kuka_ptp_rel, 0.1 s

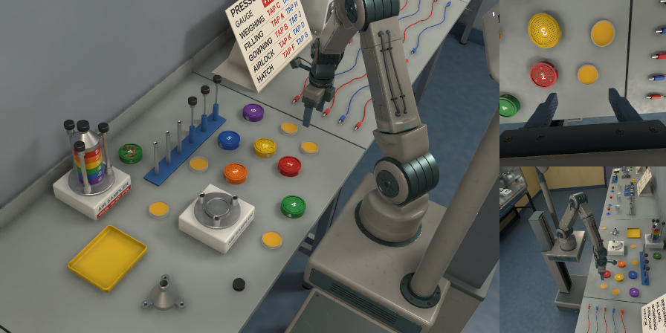R joints 24 31 -18 118 17 34 -54, 403 -275 146, -1 1 -100, 0 -100 -1, 78. Torso joints 585. Base. Camera -51 996 1249, 32 -63 -71, -85 -52 8

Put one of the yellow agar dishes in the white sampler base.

PTP_REL {A1 1.35, A2 1.82, A3 1.00, A4 -0.06, A5 0.79, A6 -1.80, A7 -1.19}
